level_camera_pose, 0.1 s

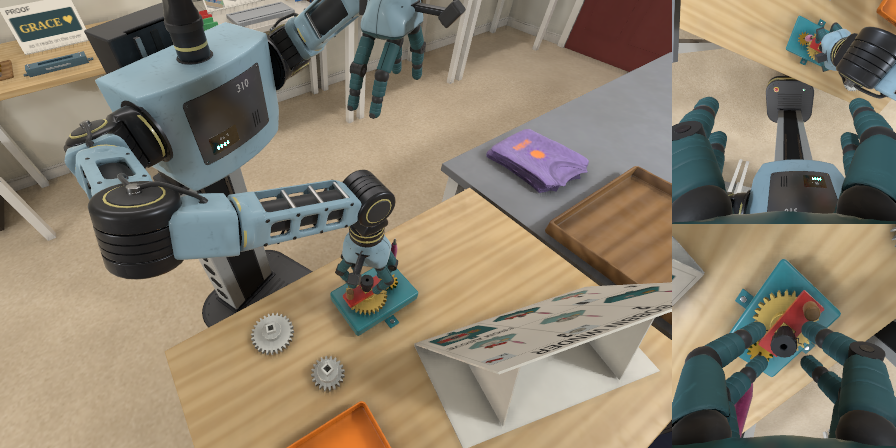R 44 602 381, 4 100 -2, -95 4 30, 31, tips 19 -24 131, 19 24 131, -19 24 131, -19 -24 131. L 70 269 514, 0 100 0, -57 0 -82, 112, tips 19 66 131, 19 -66 131, -19 -66 131, -19 66 131. Base. Camera 1531, -2 75 66, 100 3 0
R511651345504600498405504530031t500500500i500500500m500500500r500500500 L518567378500600500443500418112t500500500i500500500m500500500r500500500 B500500500

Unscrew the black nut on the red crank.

R511650346506600503405505530031 L517567378500600500443500418112
